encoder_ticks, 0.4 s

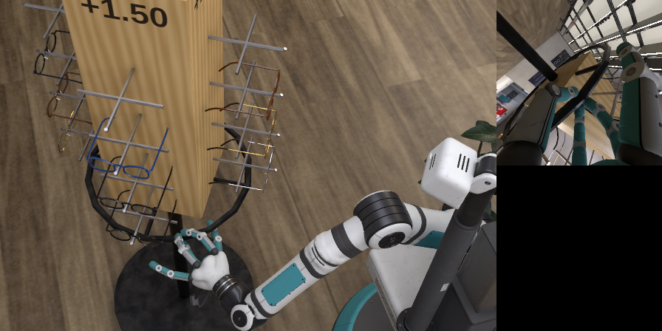R joints -90 45 97 68 -78 -35, 289 665 761, 91 41 6, -6 -3 100, 16, tips 0 -16 146, 89 -29 145, 8 14 146, -9 13 146, -89 -29 145. Torso joints 349. Camera -625 792 2346, 56 -18 -81, -28 -96 2
1025,2558,3147,2823,1161,1645,16,0,-16,146,89,-29,145,8,14,146,-9,13,146,-89,-29,145,349

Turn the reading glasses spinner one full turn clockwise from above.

1020,2554,3156,2830,1152,1650,20,0,-19,146,89,-29,145,9,14,146,-10,14,145,-89,-29,145,349
